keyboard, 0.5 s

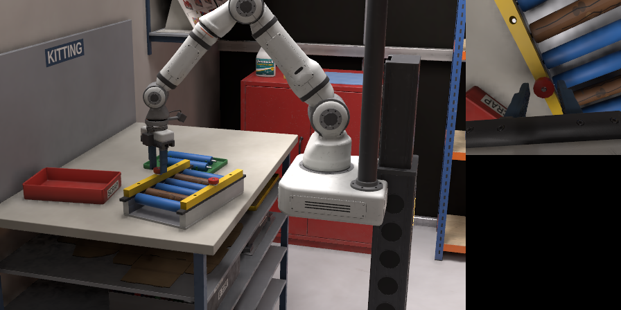R -229 678 2013, -1 100 0, 67 0 -74, 42. Base. Camera 780, 0 30 95, 100 0 0

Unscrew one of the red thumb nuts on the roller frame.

> f2 q1 x22
